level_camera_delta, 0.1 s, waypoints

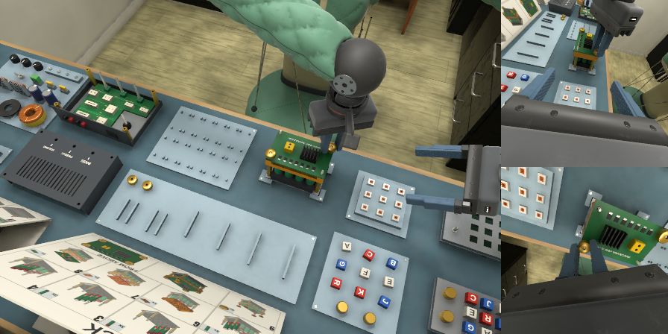R 157 603 414, 0 100 0, -98 0 -18, 20. L 293 562 320, -85 41 34, 37 0 93, 96. Base. Camera 698, -1 86 52, 100 1 0

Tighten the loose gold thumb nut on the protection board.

R499500500500502500480 L499500499500500499500 B500500501
